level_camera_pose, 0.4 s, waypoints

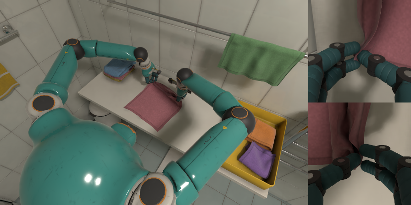R 135 749 616, 7 95 31, 52 -30 80, 0, tips 0 -7 143, 12 8 145, -12 8 145. L -22 747 745, 24 95 22, -51 31 -80, 0, tips 0 6 143, 12 -7 145, -12 -6 145. Base. Camera 1667, -2 79 61, 100 2 0
R534687404507595531552470580000t500500500i500500500m500500500 L494687436524595522449531420000t500500500i500500500m500500500 B500500500

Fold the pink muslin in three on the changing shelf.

R533687403508594533552468579000t500507497i500494498m500494497 L494687436525594524449534421000t500492496i500507497m500505498
